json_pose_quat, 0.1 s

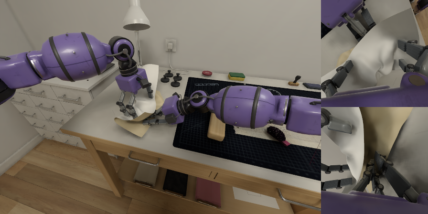R 600 192 15, -2 85 -53, 1 -53 -85, 2. L 608 220 68, 6 -17 -98, -95 30 -11, 128. Camera 197 23 428, 75 21 -63, 26 -96 0
{"right": {"position": [0.600, 0.192, 0.015], "rotation": [0.485, -0.874, -0.010, 0.003], "gripper": 0.002}, "left": {"position": [0.608, 0.220, 0.068], "rotation": [0.025, 0.584, -0.806, 0.089], "gripper": 0.128}}

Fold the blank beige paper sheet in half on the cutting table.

{"right": {"position": [0.600, 0.192, 0.014], "rotation": [0.485, -0.875, -0.011, 0.004], "gripper": 0.005}, "left": {"position": [0.609, 0.222, 0.057], "rotation": [0.042, 0.561, -0.818, 0.115], "gripper": 0.127}}
